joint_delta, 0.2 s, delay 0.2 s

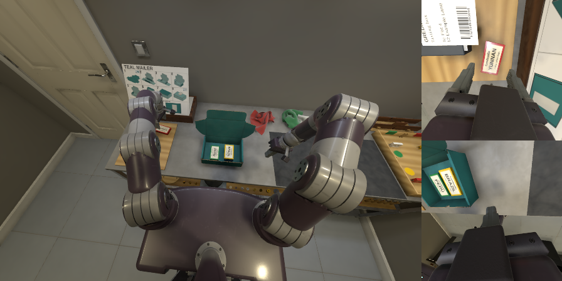R joints 23 24 41 92 30 34 -50, 395 -261 155, 0 31 -95, 0 -95 -31, 0. L joints 18 69 12 48 -12 46 68, 586 399 109, 4 17 -98, 98 -20 0, 74. Torso joints 790. Base. Head 6 58. Camera 13 8 862, 53 5 -85, 10 -99 0

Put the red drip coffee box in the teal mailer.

R499501500499499500501500 L502540489469499508497500 B500500500
